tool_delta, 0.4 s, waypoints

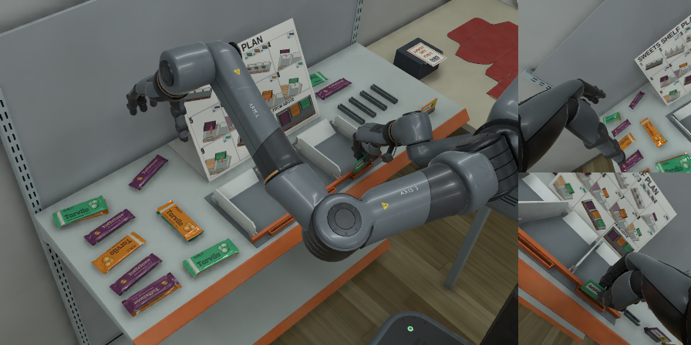R 315 1132 1130, 3 99 11, -70 -6 71, 0, tips 16 39 123, 24 54 124, 6 54 124, -13 42 57. L -157 796 889, -1 100 0, 66 1 -75, 96, tips 17 13 122, 29 -106 123, 6 -107 125, -18 -107 121. Base. Camera 1194, 2 73 69, 100 -3 0

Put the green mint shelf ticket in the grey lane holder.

R499499507500498500501t504522490i499488495m500489494r500499500 L500500500t500500500
